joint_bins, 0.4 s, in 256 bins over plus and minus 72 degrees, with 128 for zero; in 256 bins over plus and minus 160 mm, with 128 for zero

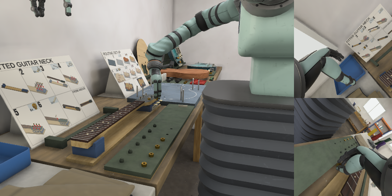R joints 62 65 -86 99 136 -56 -67, 375 -198 90, 0 1 -100, -29 96 1, 6, tips 13 30 104, 21 48 105, 6 48 105. L joints 77 75 -53 110 101 -95 82, 501 254 390, 0 0 -100, -100 0 0, 70, tips 12 2 105, 18 -80 105, 3 -81 105. Torso joints 384. Base. Camera 77 774 329, 32 -92 -24, -94 -33 0

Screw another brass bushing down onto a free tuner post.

129 122 131 97 152 86 98 0 128 128 128 128 128 128 128 128 128 128 128 128 128 128 128 128 221 128 128 128 128 128 128 128 128 128 129 128 128 128
